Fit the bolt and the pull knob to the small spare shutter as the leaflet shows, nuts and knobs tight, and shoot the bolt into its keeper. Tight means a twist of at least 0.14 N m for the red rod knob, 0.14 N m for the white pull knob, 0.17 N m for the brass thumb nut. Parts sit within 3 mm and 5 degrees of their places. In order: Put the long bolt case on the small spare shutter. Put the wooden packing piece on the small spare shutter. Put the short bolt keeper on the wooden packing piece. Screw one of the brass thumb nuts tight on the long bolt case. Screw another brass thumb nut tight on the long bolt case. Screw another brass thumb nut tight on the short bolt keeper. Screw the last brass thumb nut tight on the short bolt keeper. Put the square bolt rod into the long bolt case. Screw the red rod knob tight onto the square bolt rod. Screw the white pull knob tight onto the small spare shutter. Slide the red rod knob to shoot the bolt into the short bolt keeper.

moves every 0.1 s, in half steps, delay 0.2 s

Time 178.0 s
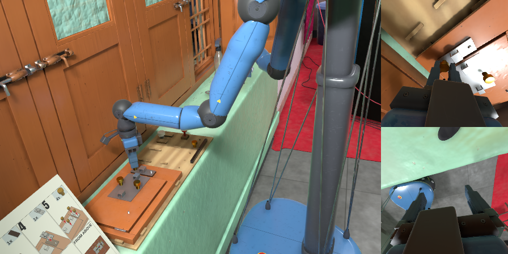C528 R555668684500600500547500588094e582630612 L426683523500600500533500406023e503625504

hold
L502500501500502500500
hold
L500500500500500500515
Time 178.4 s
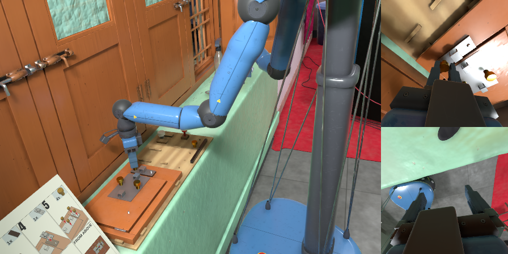C528 R555668684500600500547500588094e582630612 L426683523500600500527500404023e503625504

L501500498501500498507
hold
L500500500500500500500
L500500500500492500500
L500498500500450500500
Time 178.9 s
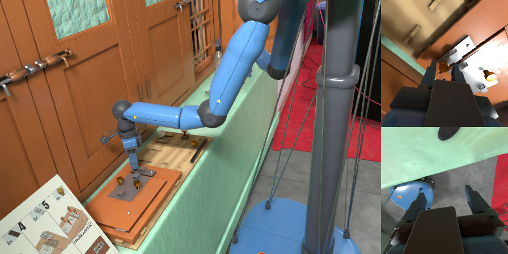C528 R555668684500600500547500588094e582630612 L426683523500600500527500404030e503625504

L500496500500406500500
L500498500500386500500
L500500500500382500500
L500500500500382500500
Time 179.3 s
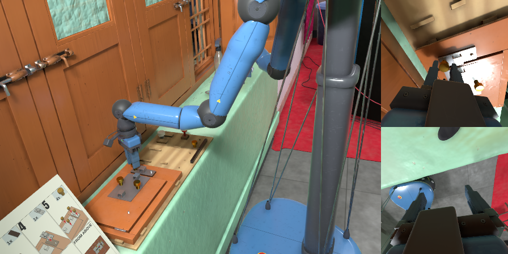C528 R555668684500600500547500588094e582630612 L426683523500600500577500436030e503625504

L500500500500382500500
L500500500500382500500
L500500500500382500500
L502498501500382500500
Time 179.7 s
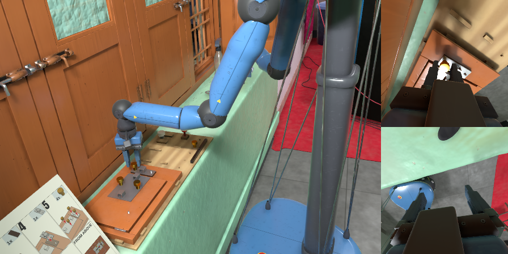C528 R555668684500600500547500588094e582630612 L426683523500600500598500520030e503625504

L502498501500382500500
L500500500500382500500
L500500500501382498500
L500500500501382498500
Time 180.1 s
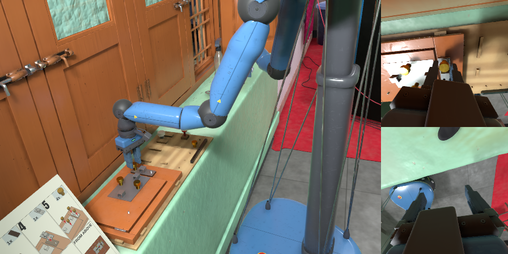C528 R555668684500600500547500588094e582630612 L426683523500600500545500589030e504626504

L500500500500382500500
L500498500500384500500
L501498498500382500500
L501498498500382500500
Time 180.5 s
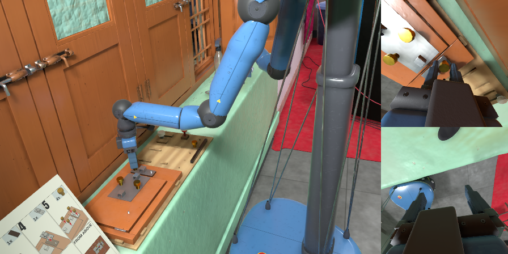C528 R555668684500600500547500588094e582630612 L426683524500600500459500591030e503625504

L500500500500382500500
L500502500500382500500
L500502500500390500470
L500500500500432500500
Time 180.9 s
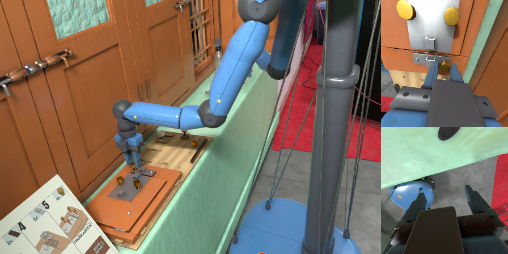C528 R555668684500600500547500588094e582630612 L426683523500600500403500524030e503625504

hold
hold
L500500500500500500500
hold
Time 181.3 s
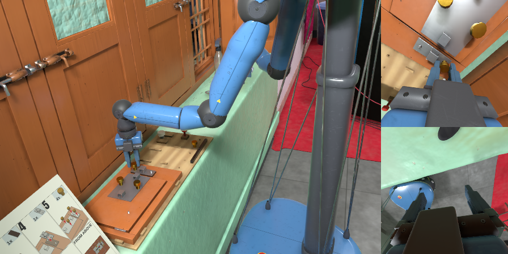C528 R555668684500600500547500588094e582630612 L426683523500600500400500494023e503625504

L500500500500508500500
L500500500500548500500
L500500500500590500500
L500500500500608500500
L500500500500614500500
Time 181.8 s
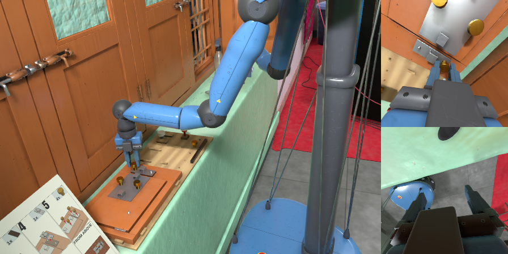C528 R555668684500600500547500588094e582630612 L426683523500600500402500519024e503625504

L500500500500614500500
L498500499500612500500
L500502500500614500500
L500502500500614500500
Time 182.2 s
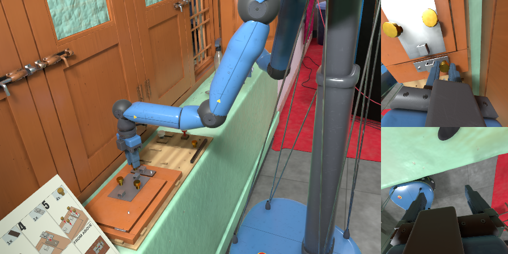C528 R555668684500600500547500588094e582630612 L426683523500600500449500586024e503625504

L503502499500614500500
L501500498500614500500
L501500498500612500500
L500500500500612500500
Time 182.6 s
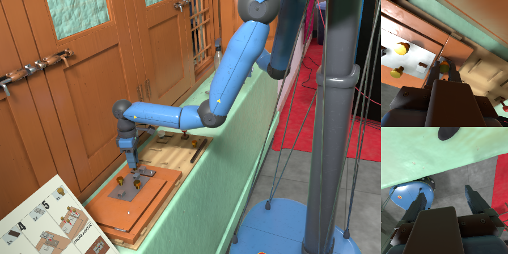C528 R555668684500600500547500588094e582630612 L426683523500600500532500595024e503625504

L500500500500614500500
L500500500500614500500
L500500500500612500500
L500500500500614500500
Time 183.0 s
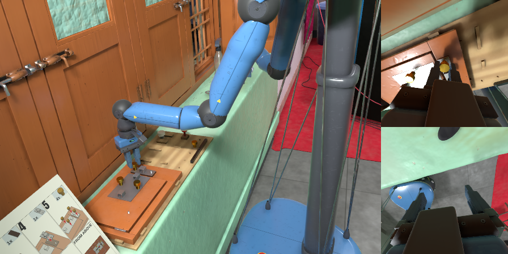C528 R555668684500600500547500588094e582630612 L426683523500600500592500539024e503625504

L500502500500614500500
L500502500500614500500
L500502500500614500500
L499500497500606500500
